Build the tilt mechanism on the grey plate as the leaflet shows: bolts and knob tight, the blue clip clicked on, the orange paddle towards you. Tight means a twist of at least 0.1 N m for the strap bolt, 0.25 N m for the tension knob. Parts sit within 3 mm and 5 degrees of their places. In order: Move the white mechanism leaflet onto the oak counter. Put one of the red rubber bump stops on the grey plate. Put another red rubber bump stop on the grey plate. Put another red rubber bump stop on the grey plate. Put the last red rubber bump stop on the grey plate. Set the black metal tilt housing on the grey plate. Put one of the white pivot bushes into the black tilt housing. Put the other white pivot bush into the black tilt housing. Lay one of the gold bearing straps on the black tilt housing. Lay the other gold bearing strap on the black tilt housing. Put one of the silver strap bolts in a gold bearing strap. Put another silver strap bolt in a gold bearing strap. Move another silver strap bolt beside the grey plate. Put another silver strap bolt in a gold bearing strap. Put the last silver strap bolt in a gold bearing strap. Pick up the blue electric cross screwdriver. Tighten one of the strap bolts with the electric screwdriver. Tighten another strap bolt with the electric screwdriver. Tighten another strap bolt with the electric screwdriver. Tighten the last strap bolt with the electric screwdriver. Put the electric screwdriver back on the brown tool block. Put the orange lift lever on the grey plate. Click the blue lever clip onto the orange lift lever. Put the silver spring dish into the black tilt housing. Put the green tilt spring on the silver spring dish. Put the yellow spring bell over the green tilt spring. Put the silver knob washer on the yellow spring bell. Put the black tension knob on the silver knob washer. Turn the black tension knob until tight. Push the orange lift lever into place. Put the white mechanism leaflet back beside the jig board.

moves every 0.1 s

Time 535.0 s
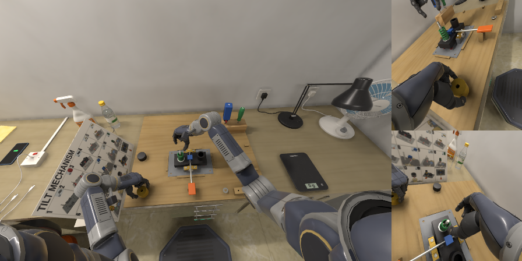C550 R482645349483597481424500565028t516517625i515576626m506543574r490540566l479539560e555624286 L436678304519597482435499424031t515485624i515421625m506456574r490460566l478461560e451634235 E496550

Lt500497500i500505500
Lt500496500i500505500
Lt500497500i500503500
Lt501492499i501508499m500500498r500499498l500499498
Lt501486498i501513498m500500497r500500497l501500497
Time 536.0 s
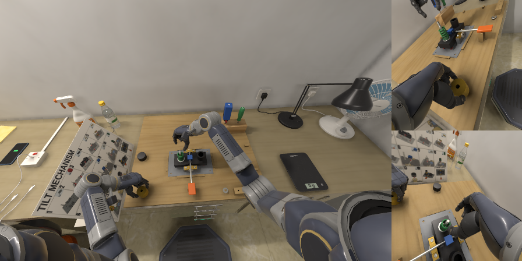C550 R482645349483597481424500565028t516517625i515576626m506543574r490540566l479539560e555624286 L436678304519597482435499424026t515482624i516426625m506456569r490460561l479460555e451634235 E496550

hold
Lm500500497r500499497l500499498
R505499500500501500500 L501497501
R513499501501503499500 L503492502m500500497l500499498
R525499502502506498500 L509484508
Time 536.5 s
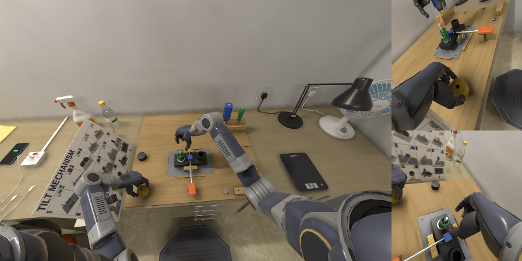C550 R486645349484597482426500567028t516517625i515576626m506543574r490540566l479539560e556624285 L437676305519597482435499424025t515482624i516426625m506456564r490459557l478459552e451634235 E496550

R537498504503509496500 L518477517m500499498r500499499
R545498505504511496500 L526473525
R547498505504511496500e513507483 L530472530
R547498505504511495500 L532472532r499499499
R547498505503511494500 L532472532
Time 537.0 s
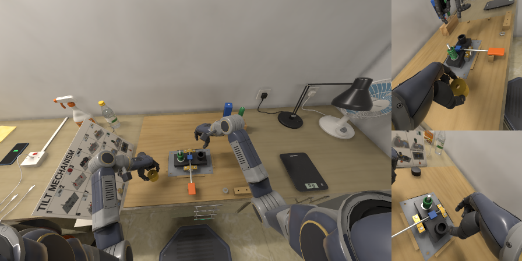C550 R510644353489599492442500581028t516517625i515576626m506543574r490540566l479539560e562628276 L451661321519597482434499425025t515481624i516426625m506455563r490458556l478458551e444634241 E496550

R547499505503511495500 L531472533
R547498506503511495500 L531472533
R546498505503511494500 L532472532
R545498505503511494500 L532472532
R539499505502510495500 L532472532e487486539
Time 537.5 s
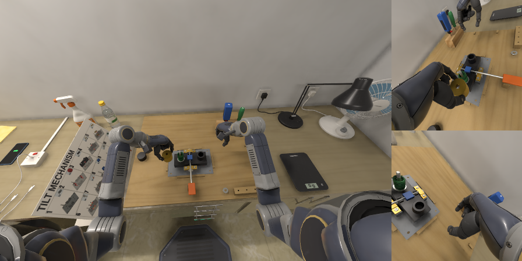C550 R535643356497600499460500592028t516517625i515576626m506543574r490540566l479539560e564630269 L468646339519597482434499425025t515481624i516426625m506455563r489458556l478458551e435630259 E496550

R529499504501507497500 L531472532
R518499501501504498500 L529481529
L526495526
R501499499 L520507519
L511513510
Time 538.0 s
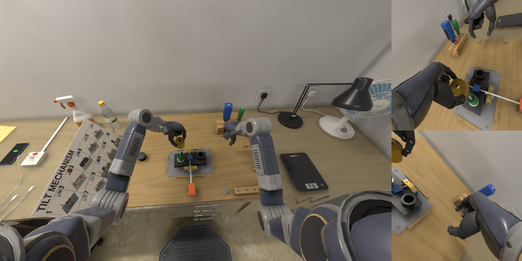C550 R542643357500600500465500594028t516517625i515576626m506543574r490540566l479539560e564630268 L482642353519596482434498425025t515481624i516426625m506455563r489458556l478458551e433623276 E496550

L504512504
hold
hold
hold
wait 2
R499499499 L499500498
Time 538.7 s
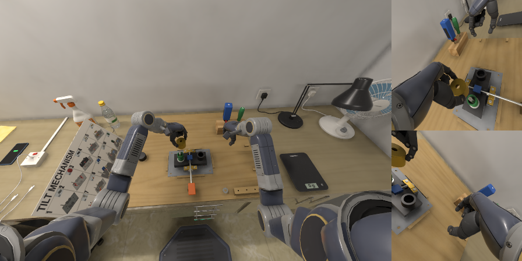C550 R542643357500600500465500594028t516517625i515576626m506543574r490540566l479539560e564630268 L482645354519597482434499424025t515481624i516426625m506455563r489458556l478458551e434623275 E496550

Lt502485497
hold
hold
L498499493
R500500499 L496499487
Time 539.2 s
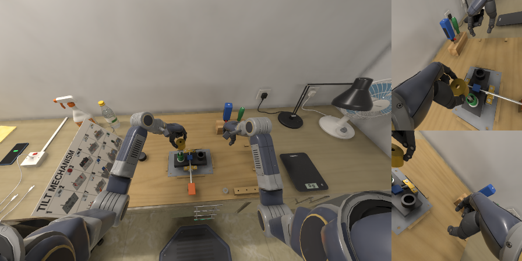C550 R542643357500600500465500594028t516517625i515576626m506543574r490540566l479539560e564630268 L482645352519597482434499425025t515481624i516426625m506455563r489458556l478458551e434624274 E496550

L495501483
L495503482
L497510488
L499518495
L500520498
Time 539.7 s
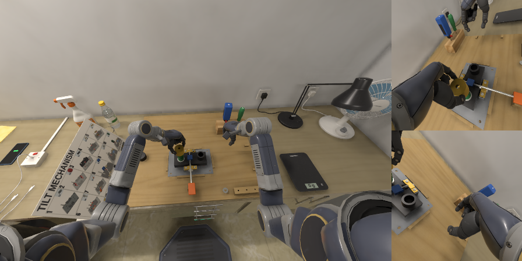C550 R542643357500600500465500594028t516517625i515576626m506543574r490540566l479539560e564630268 L480651346519597482434499424025t515481624i516426625m506455563r489458556l478458551e435627267 E496550

L500517499
L500512499
L500508499
L500506499
L500505499
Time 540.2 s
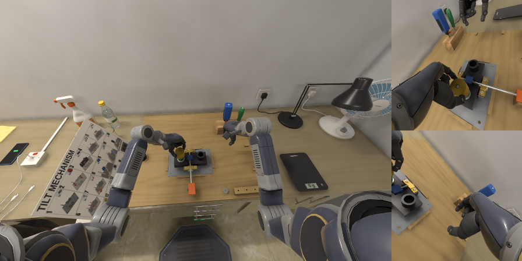C550 R542643357500600500465500594028t516517625i515576626m506543574r490540566l479539560e564630268 L480657346519597482434499424025t515481624i516426625m506455563r489458556l478458551e436628265 E496550

hold
hold
hold
L499506499
L499513499
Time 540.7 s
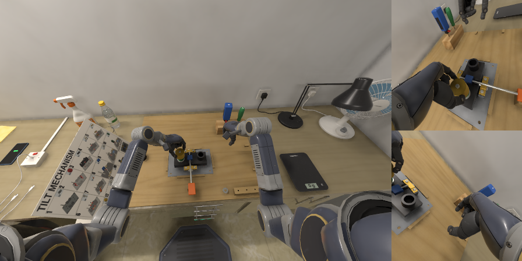C550 R542643357500600500465500594028t516517625i515576626m506543574r490540566l479539560e564630268 L480659346519597482434499425025t515481624i516426625m506455563r489458556l478458551e436629265 E496550

L500513499
L500509499
L500504499
hold
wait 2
Rt499497500i500505500m499500504
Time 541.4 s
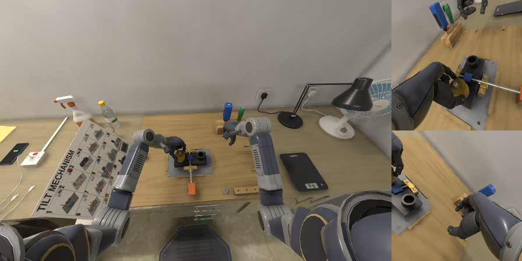C550 R542643357500600500465500594028t516517625i515576626m506543574r490540566l479539560e564630268 L480662346519597482434499424025t515481624i516426625m506455563r489458556l478458551e436629263 E496550

Rt499488501i503514501m499502521
Rt499478500i505522500m498523542
Rt500475498i506520499m500555545
Rt500482497i506515497m501553528
Ri504508498m502539508
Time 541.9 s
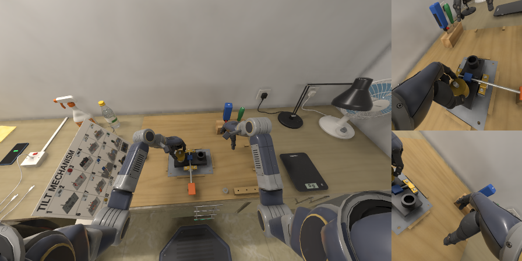C550 R542643357500600500465500594095t515490623i523603625m506595626r490540566l479539560e564630268 L480662346519597482434499424025t515481624i516426625m506455563r489458556l478458551e436629263 E496550

Rm501517500
hold
hold
hold
Rt500510501i500496501m500496499 Lt502489498i501511498
Rt500517501i500488501m500488499 Lt500496500i500504500
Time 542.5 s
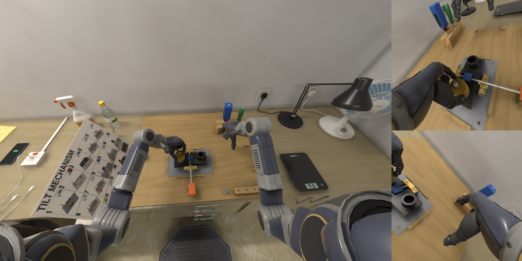C550 R542643357500600500465500594095t515493624i524603625m506603625r490540566l479539560e564630268 L480662346519597482434499424026t516482624i516426625m506455563r489458556l478458551e436629263 E496550

Rt500516501i500487501m500488500 Lt500501500i500499500
Rt500514501i500488500m500487501 Lt499502500i500498500
Rt500514501i500489500m500487501 Lt500503500i500497500
Rt500513500i500489500m500488500 Lt500504500i500496500
Rt500510500i500489500m500488500 Lt500506500i500494500m500501505r500500503l500501501
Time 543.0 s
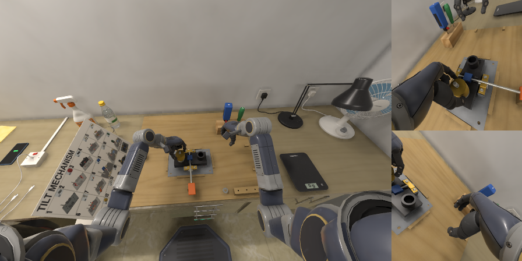C550 R542643357500600500465500594051t515517625i524583626m506582626r490540566l479539560e564630268 L480662346519597482434499424032t515486624i515421625m506455563r489458556l478458551e436629264 E496550

Rt500502500i500489500m500489500 Li500495500m500501506r500501504l501502505
Rt500502500i500495500m500494500 Lm500500506r500502507l500501504
Rt500499500i500499500m500499500 Lm500500506r500500504l500501503
Rt501505499i500498499m500498499r500500499l500500499 Li500499500m500500505r500499503l500500502
Rt500502500i500497500m500499500r499500500 Lm500500504r500500502
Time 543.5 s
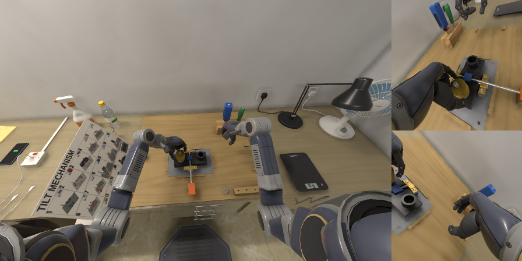C550 R542643357500600500465500594039t515520624i524575625m506574625r490540566l479539559e564630268 L480662346519597482434499424038t515490624i515417625m506456573r490458563l478460556e436629264 E496550

R500500498t500504499m500497499r500500499 Lm500500502r500500502l501500502
R499504491500498500500t500499500i500499500m501500500r500500501
R499509482500495500500t500499500 L500498499r500500501l500500502
R499515470500492500500m500501500 L499495499r500501501l500500502
R499521460500490500500 L499490500
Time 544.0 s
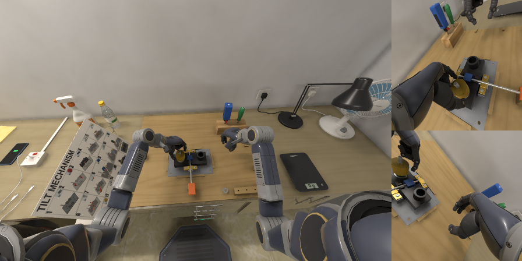C550 R541649348500600500456500590038t515521624i524573625m507573625r490540567l479539559e562633260 L480661346519597482435499424038t515490624i515417625m506456574r490459565l478461559e436629264 E496550

R499524456500488500500 L498484501r500501501
R498524455500487500500r500500499l500500501 L497478502
R498525455500488500500 L496473502
R499525455500488499500 L497470502
R499525455499487499500 L498474501
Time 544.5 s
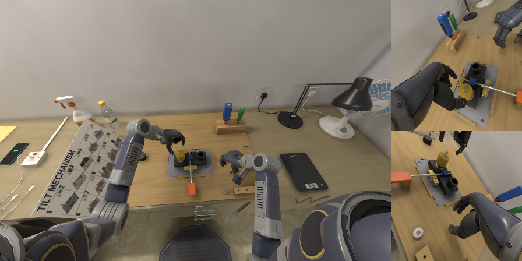C550 R541662324500600501437500578038t515521624i524573625m506574625r490540566l479539560e547633235 L479648348519597483435499424038t515490624i515417625m506456574r490460566l478460560e435627268 E496550

R499525456499487500500 L500479500
R498525459500489500500 L501488499
R499523464500490500500e478489477
R500519476499493500500
R500514488499497500500
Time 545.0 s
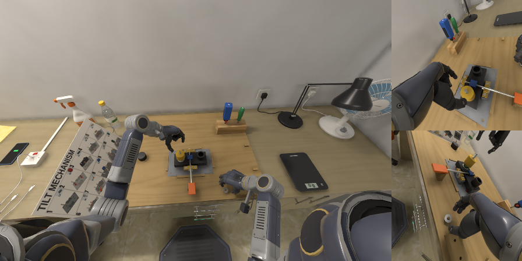C550 R540674307500600500425500566038t515521624i524573625m506574625r490540566l479539560e535627221 L479644348519597482434499424038t515490624i515417625m506456574r490460566l478460560e434626271 E496550

R500507496 L500500499
hold
hold
hold
R497507501501499500500
R495514503
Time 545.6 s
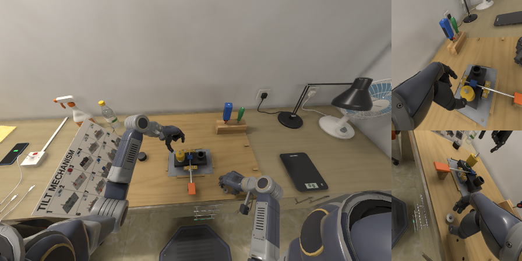C550 R540677306500600500424500565038t515521624i524573625m506574625r490540566l479539560e535627221 L479644348519597482434499424038t515490624i515417625m506456574r490460566l478460560e434626271 E496550

R496516502
R499514500500500499500
R500508499
hold
hold
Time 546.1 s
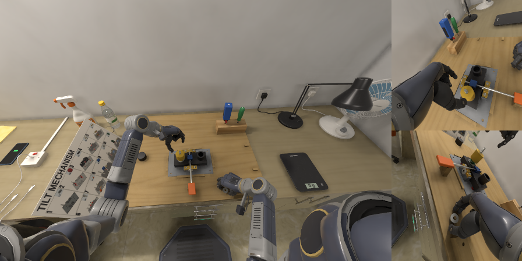C550 R539682307501600500424500565038t515521624i524573625m506574625r490540566l479539560e536627221 L479644348519597482434499424038t515490624i515417625m506456574r490460566l478460560e434626271 E496550

hold
Rt500505500i500496500m500496500
hold
Rt500505500i500496500m500496500
Rt500504500i500496500m500496500
Rt500504500i500496500m500496500
Rt500504500i500496500m500496500
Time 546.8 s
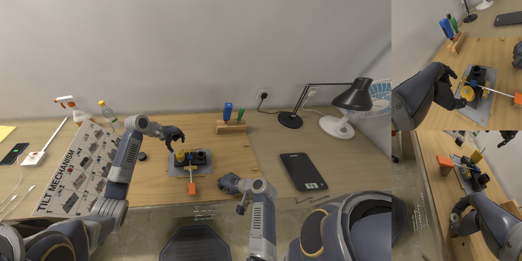C550 R539682307501600500424500565025t515527624i524566625m506567625r490540566l479539560e536627221 L479644348519597482434499424038t515490624i515417625m506456574r490460566l478460560e434626271 E496550

Rt500504500i500496500m500496500
Rt500499500i500498500m500496500
Rt500502499i500499500m500499500
Rt501507498i499498499m500499499r500500499l500501498
Rt501512497i499496499m500498499r500500497l501500497
Rm500496499l501501497
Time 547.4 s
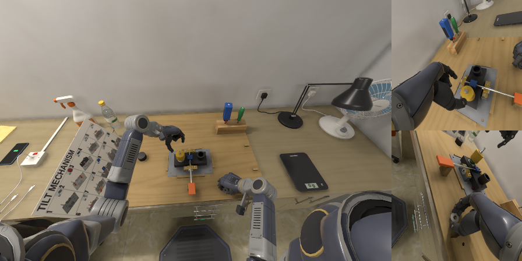C550 R539682307501600500424500565021t515529624i523565625m506565625r490540565l479539558e536627221 L479644348519597482434499424038t515490624i515417625m506456574r490460566l478460560e434626271 E496550

Rr500500497l501501497
Ri500495499m500496498r500500497
Rr500500497l500500498
R500498499r500500497l500500498 L497499499501498500500
R500495499 L491499499501496501500
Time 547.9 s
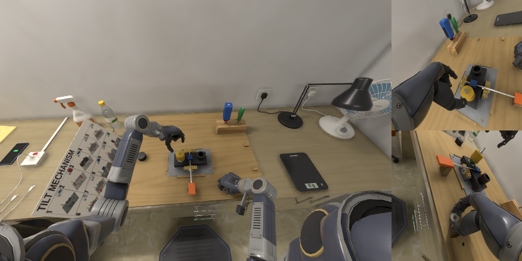C550 R539682307501600500424500565020t515530624i524564625m506565625r490540560l479540554e536627221 L478644348519597483435499424038t515490624i515417625m506456574r490460566l478460560e434626270 E496550

R498490501r500501497l500501498 L482499499502493503500
R493485504 L473499500504490505500
R485481511 L468499500504487506500
R474478519r499501499l500501498 L466498500504486506500
R467476525 L466499500504486506500
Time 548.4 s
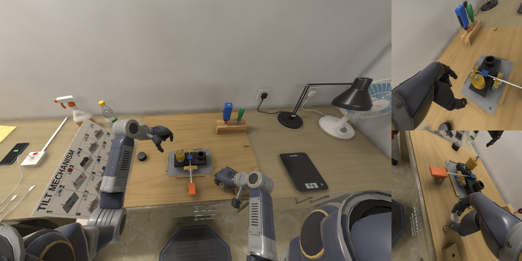C550 R532674312501600500424501565020t515530624i524564626m506565625r490541557l478541552e539629223 L464644349514599492452500412038t515490624i515417625m506456574r490460566l478460560e434629264 E496550

R464475527 L467499500503486507500
R463476528r500501499 L467499500503487507500
R463476528 L467499500503487507500e497502492
R463475527 L472499500502488506500
R462475527 L480499500501491505500
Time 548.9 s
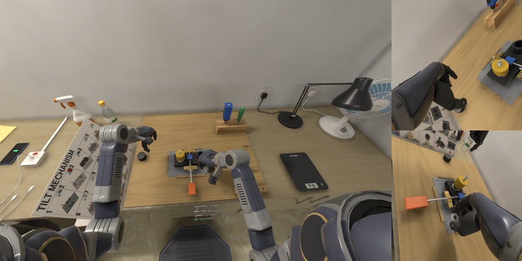C550 R512661327502600500424501565020t515530624i524564625m506565625r490542556l478542551e555634244 L445643350503600499475500403038t515490624i515417625m506456574r490460566l478460560e434630258 E496550

R462476527 L488499499501495503500
R463476527 L495499499
R463475527
R463475528
R465483526
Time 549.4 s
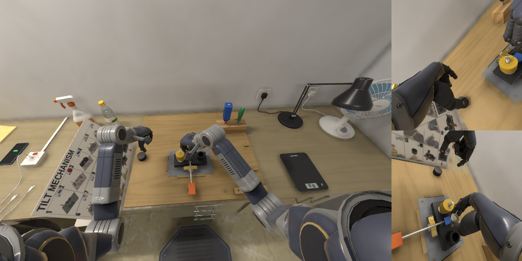C550 R491648343502600500424501565019t515530624i524563625m506565625r490542556l478542551e561628277 L442643350500600500480500402038t515490624i515417625m506456574r490460566l478460560e434630258 E496550

R469497523e491483534
R477508516
R488514509m500494498
R496512503
Rt501507499m500495499
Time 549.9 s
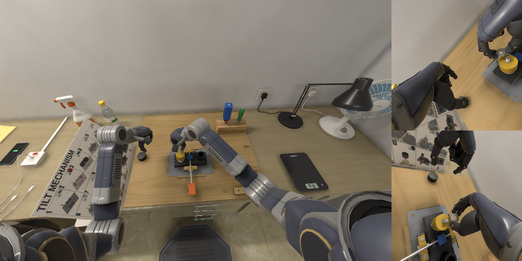C550 R481651350501600500424501565019t515530624i524563625m507565625r490542556l478542551e557623287 L442643349500600500479500402038t515490624i515417625m506456574r490460566l478460560e434630257 E496550

R501501499t500505499i499497499m499496499
Rr500500501l500500501
Rt500506499i499498499
hold
hold
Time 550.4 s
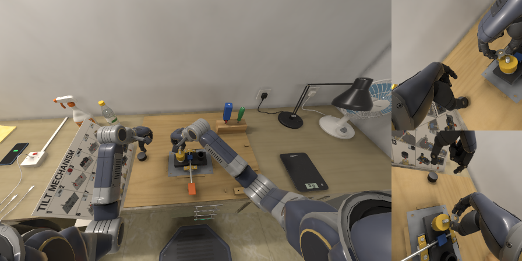C550 R481651351501600500424501565020t515530625i523563625m506565625r490542557l478542552e557623286 L442643349500600500479500402038t515490624i515417625m506456574r490460566l478460560e434630257 E496550

L501499499
hold
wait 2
R500500495
R501501491
R501501490
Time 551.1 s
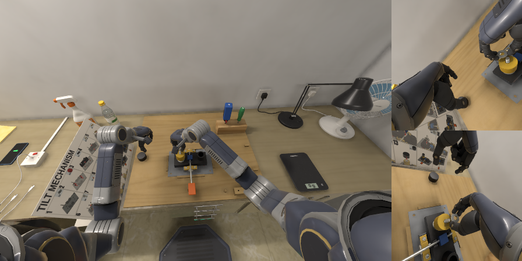C550 R481652349501600500424501565020t515530625i523563625m506565625r490542557l478542552e557624285 L442643349500600500479500402038t515490624i515417625m506456574r490460566l478460560e434630257 E496550

R501501491
R500502492
R500503494
hold
hold
